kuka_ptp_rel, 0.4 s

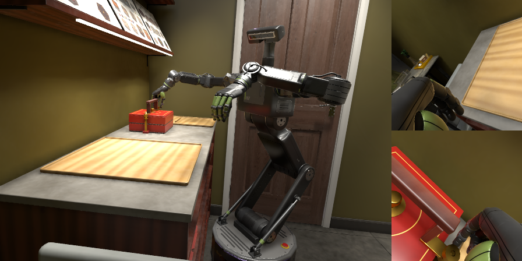R joints 60 87 -55 103 64 -68 45, 464 -508 991, 0 0 -100, 90 -43 0, 13, tips 16 28 124, 15 67 125, 7 45 69, -10 41 63, -21 41 56. L joints 87 67 -76 123 50 -82 69, 502 293 1048, 20 5 -98, -95 -23 -21, 24, tips 15 -27 124, 21 -66 125, 4 -67 126, -12 -66 122, -27 -69 109. Torso joints 408. Base. Camera 1006 1050 1196, -46 -86 -22, -89 46 4

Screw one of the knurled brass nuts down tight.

R: PTP_REL {A1 -0.04, A2 -0.02, A3 -0.03, A4 -0.06, A5 -0.01, A6 0.08, A7 -0.01}
R: GRIP(9.4)
R: SET_thumb({thumb_x -17.8, thumb_y 7.4, thumb_z 0.1})
R: SET_index({index_x 16.1, index_y -6.5, index_z 0.1})
L: GRIP(24.6)
